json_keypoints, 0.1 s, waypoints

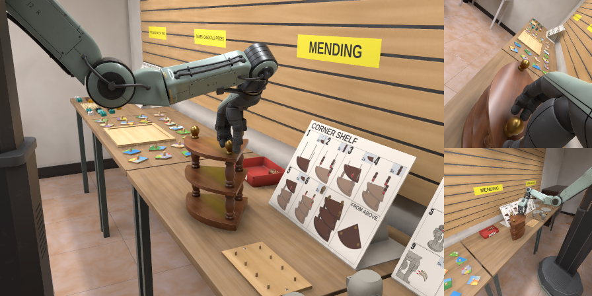R 251 -554 247, 0 -1 -100, 98 18 0, 44, tips 19 24 148, 31 87 150, 8 88 150, -13 49 80. Base. Camera -854 -305 576, 94 -19 -29, -20 -98 0
{"arm": {"points": [251.1, -553.3, 367.4, 219.7, -559.8, 247.4, 283.0, -548.1, 247.5], "thumb": [18.8, 24.4, 148.5], "index": [31.2, 87.5, 149.7], "middle": [7.9, 88.3, 149.6], "ring": [-13.2, 48.5, 79.7]}, "base": [0.0, 0.0, 0.000]}

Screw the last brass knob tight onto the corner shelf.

{"arm": {"points": [252.2, -552.7, 369.1, 222.8, -564.0, 248.9, 282.5, -541.2, 249.2], "thumb": [19.0, 25.0, 148.5], "index": [31.2, 86.9, 149.7], "middle": [8.6, 88.4, 149.6], "ring": [-13.2, 48.5, 79.8]}, "base": [-0.9, 0.1, 0.000]}
